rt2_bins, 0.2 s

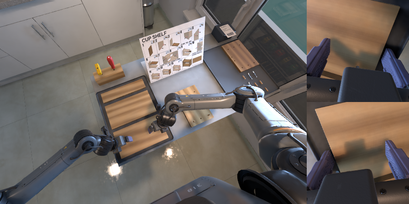R 302 -89 33, 0 21 -98, 0 98 21, 94. L 304 130 34, 0 -21 -98, 2 98 -21, 94. Base. Camera 209 -21 834, 30 -13 -94, -40 -92 0

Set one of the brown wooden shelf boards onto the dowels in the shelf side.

0 128 131 128 128 128 128 1 128 125 128 128 128 128 0 128 128 128
